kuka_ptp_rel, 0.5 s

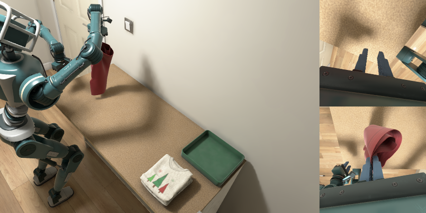R joints 126 19 -96 69 -59 106 41, 476 -88 376, 0 1 -100, 22 -97 -1, 4. L joints 98 35 -93 132 -86 87 20, 304 88 126, 2 0 -100, -97 -22 -2, 25. Torso joints 337. Base. Camera -229 -1213 1097, 56 48 -67, 70 -71 9

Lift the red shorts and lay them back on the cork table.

R: PTP_REL {A1 -0.47, A2 -1.44, A3 0.64, A4 -1.43, A5 -1.46, A6 0.37, A7 -5.97}
R: GRIP(0.0)
L: PTP_REL {A1 0.87, A2 7.26, A3 2.24, A4 -1.14, A5 4.24, A6 0.38, A7 3.95}
L: GRIP(87.1)
